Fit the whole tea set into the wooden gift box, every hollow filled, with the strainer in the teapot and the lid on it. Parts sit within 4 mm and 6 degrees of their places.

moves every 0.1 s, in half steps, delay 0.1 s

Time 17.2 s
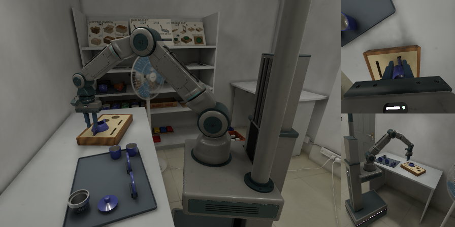C521 R401592447500600501401500511025e476497424

R528488397497530500540
R529492399499536498540
R529496399502536499522
R528498397500536500500
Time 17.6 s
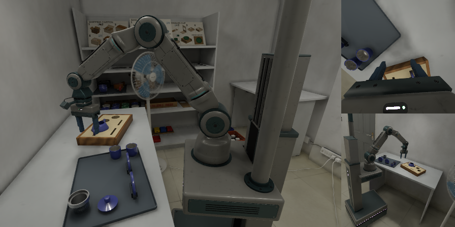C521 R407590425500600500406500534082e482490413

R531500397500536500500
R532502396499536498500
R531502397499536498500
R530502400500536500500
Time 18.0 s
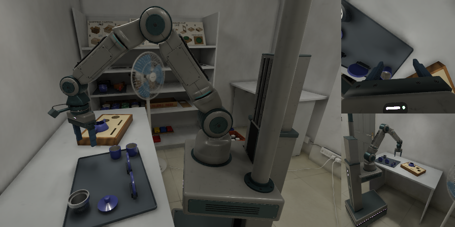C521 R414590402500600500418500558083e488485402

R529500401500536500500
R530500400500536500500
R528502397500536500500
R529504396499536498500e515500450
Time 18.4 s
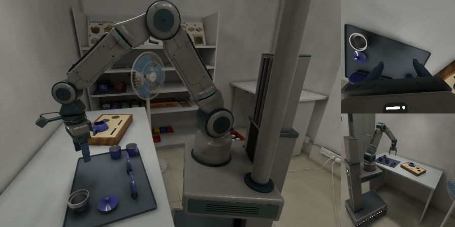C521 R421590380500600501437499578083e492483393

R531508397499536498500
R530514400500532500500
R528520407498524501500
R524524421498516501500
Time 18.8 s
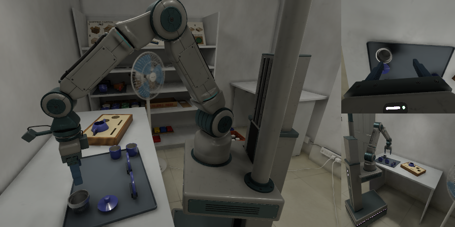C521 R427592358500600501458499591083e495484382

R517526449500508500500
R508524475
R501518492
R500512500
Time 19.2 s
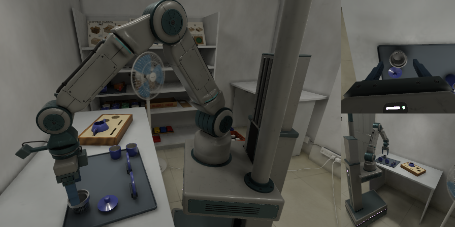C521 R430598348500600501463499593083e494486376

hold
hold
hold
R498514501
